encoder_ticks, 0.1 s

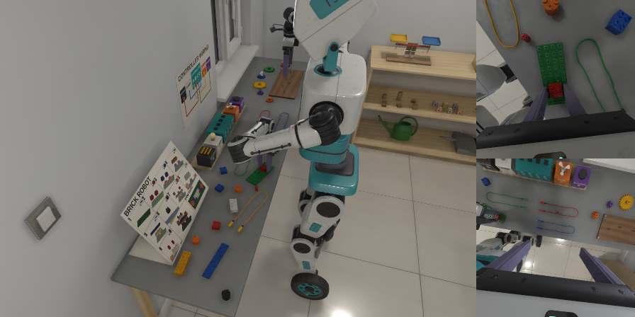R joints 94 96 -65 128 -72 113 -145, 270 -410 1095, 0 0 -100, 0 -100 0, 128. L joints 66 8 -108 101 62 -76 -12, 297 -19 754, 0 0 -100, 92 -39 0, 41. Torso joints 401. Base. Camera 66 1166 1897, 22 -71 -67, -96 -27 -3
3118,3144,1304,3499,1230,3329,395,128,2803,2142,824,3201,2753,1185,1907,41,401,0,0,2048

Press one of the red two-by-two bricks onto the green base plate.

3118,3144,1304,3499,1230,3329,396,128,2801,2141,822,3199,2750,1188,1908,46,401,0,0,2048
